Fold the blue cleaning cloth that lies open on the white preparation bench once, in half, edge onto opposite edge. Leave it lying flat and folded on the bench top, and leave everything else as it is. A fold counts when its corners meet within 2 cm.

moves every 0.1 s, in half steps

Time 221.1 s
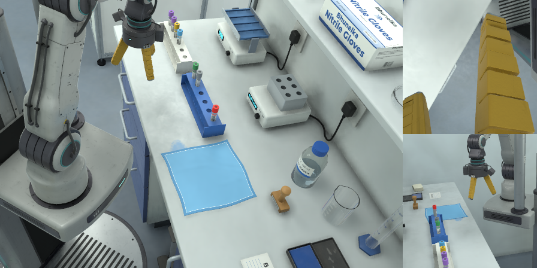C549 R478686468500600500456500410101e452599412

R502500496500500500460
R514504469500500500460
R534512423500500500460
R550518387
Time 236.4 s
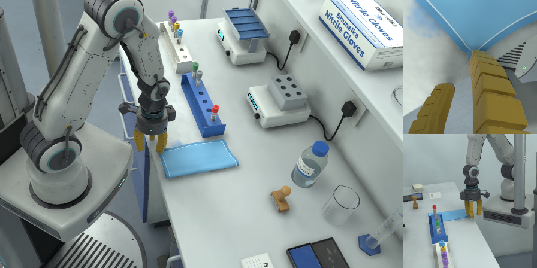C549 R492728429500600500497500400041e472606413

hold
hold
R505468493500476500529
R507454490500464500500
R503472493
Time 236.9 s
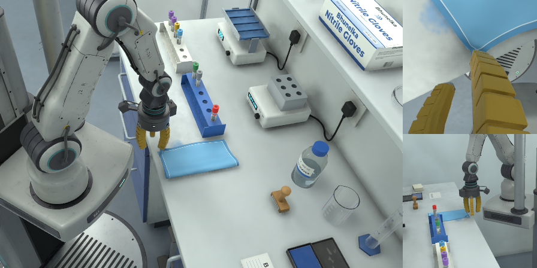C549 R492724429500600500509500400041e468603409

hold
R501502498500500500500
hold
hold
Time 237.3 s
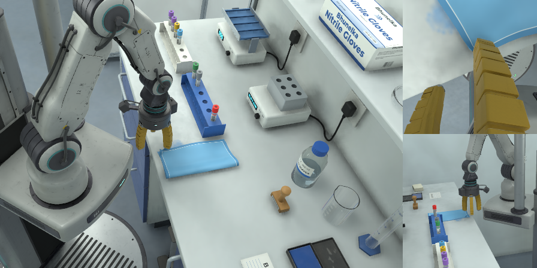C549 R494722430501600501514501401068e468603409

hold
R504480482498494504532
R518460473497486503500
R526448466496482505500
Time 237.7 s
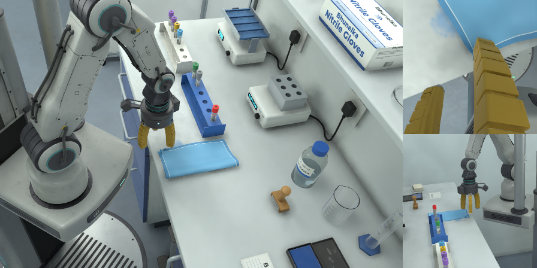C549 R495720429502600501516501401067e467601406

R529448465495480507500
R535448474498480504500
R531454479499482502500
R519472487
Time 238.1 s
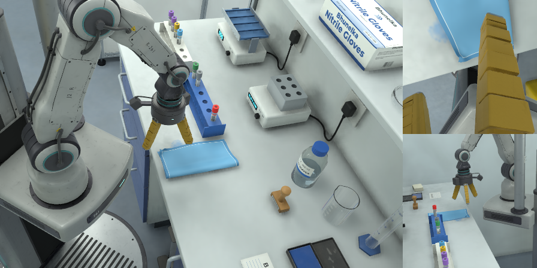C549 R502708422499600499531500405101e463598399

R507492494500496500500
hold
hold
hold
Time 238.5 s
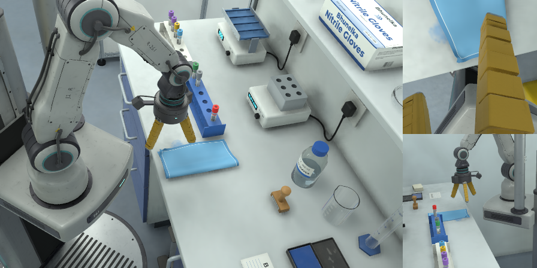C549 R503707422499600499532500405101e463598399

hold
hold
hold
hold
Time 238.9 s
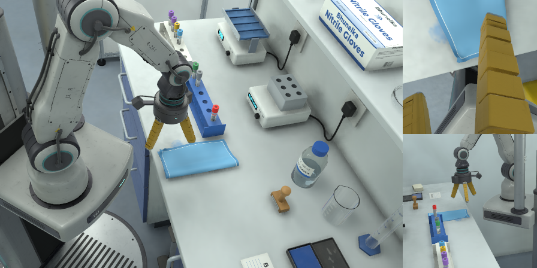C549 R503707422499600499532500405101e463598399

hold
hold
hold
hold
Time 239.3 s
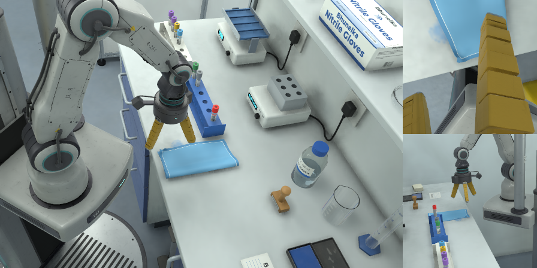C549 R503707422499600499532500405101e463598399

done
